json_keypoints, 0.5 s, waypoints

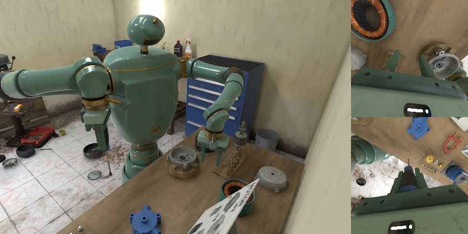R 425 -332 312, 0 0 -100, 87 -49 0, 29. L 520 45 128, -1 0 -100, -85 -52 1, 52. Base. Camera 971 -456 676, -72 52 -47, 58 82 1
{"right": {"points": [424.7, -332.6, 432.3, 403.3, -320.0, 312.4, 446.0, -344.3, 312.2]}, "left": {"points": [521.1, 45.7, 248.3, 489.5, 26.7, 128.6, 550.6, 64.0, 127.9]}, "base": [0.0, 0.0, 0.000]}

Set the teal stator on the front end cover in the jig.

{"right": {"points": [424.8, -332.6, 432.5, 407.7, -322.4, 312.5, 441.5, -341.6, 312.4]}, "left": {"points": [597.5, 64.3, 251.7, 561.2, 65.5, 131.9, 632.8, 62.6, 131.6]}}
